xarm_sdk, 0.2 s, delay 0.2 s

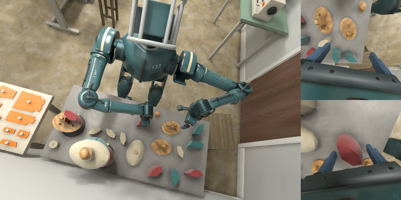R 315 81 821, 0 0 -100, -94 -33 0, 83. L 281 309 993, 0 0 -100, -98 19 0, 110. Base. Camera 567 34 1835, -37 5 -93, -23 96 15
right.set_servo_cartesian([314.8, 80.7, 820.6, -179.8, 0.0, -70.5])
right.set_gripper_position(642)
left.set_servo_cartesian([281.2, 308.9, 992.8, -179.9, 0.2, -101.0])
left.set_gripper_position(850)
base.move(0.0, 0.0, 0.0)

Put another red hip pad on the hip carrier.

right.set_servo_cartesian([315.7, 80.5, 796.7, -179.7, 0.0, -70.5])
base.move(-0.1, 0.1, 0.0)
